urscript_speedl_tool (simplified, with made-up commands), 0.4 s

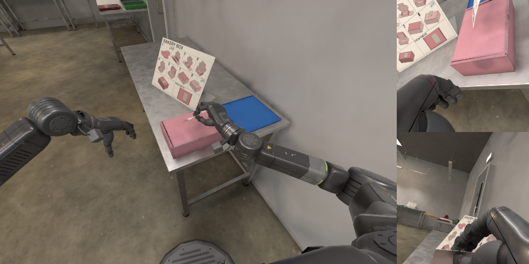R 0 403 453, -65 54 54, -10 -76 64, 0, tips 15 42 123, 24 50 124, 6 57 125, -10 43 56, -22 42 51. L -264 445 345, -2 100 -4, -49 -4 -87, 83, tips 15 2 125, 21 -95 126, 4 -97 125, -12 -97 122, -28 -97 106. Base. Head -12 46. Camera 1402, 0 74 67, 100 -1 0

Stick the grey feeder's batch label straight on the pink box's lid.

right: speedl(in_tool([-0.074, 0.067, 0.071, 0.00, -0.01, 0.01]), a=5)
right: rq_move(255)
right: set_thumb([0.000, 0.000, 0.000])
right: set_index([0.000, 0.000, 0.000])
right: set_middle([0.000, 0.000, 0.000])
right: set_ring([0.000, 0.000, 0.000])
right: set_little([0.000, 0.000, 0.000])
left: speedl(in_tool([0.053, -0.284, -0.008, -0.20, -0.01, 0.19]), a=5)
left: rq_move(91)
left: set_thumb([0.002, -0.024, 0.001])
left: set_index([0.000, 0.013, 0.002])
left: set_middle([0.000, 0.010, 0.000])
left: set_ring([0.000, 0.004, 0.001])
left: set_little([0.000, 0.003, 0.000])
set_base([0.000, 0.000, 0.000])
set_head([0.00, 0.00])
